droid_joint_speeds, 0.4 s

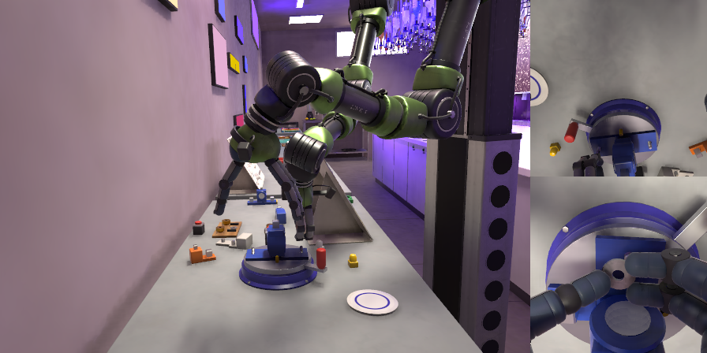R joints -46 29 48 -24 -110 -38, 446 101 85, 0 0 -100, 13 99 0, 9, tips 0 -14 129, 12 13 130, -12 12 130. L joints 16 16 93 28 -80 136, 601 320 232, 0 0 -100, 86 -50 0, 126, tips 0 75 145, 12 -74 147, -12 -74 147. Torso joints 840. Base. Camera 743 989 415, -23 -96 -18, -97 24 -4

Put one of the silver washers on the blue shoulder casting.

[0.00, 0.04, -0.07, 0.00, 0.01, 0.02, 1.00, 0.000, 0.000, 0.000, 0.000, 0.000, 0.000, 0.000, 0.000, 0.000, 0.00, 0.00, 0.01, 0.00, 0.00, 0.00, 0.00, 0.000, 0.000, 0.000, 0.000, 0.000, 0.000, 0.000, 0.000, 0.000, 0.000, 0.000, 0.000, 0.000]
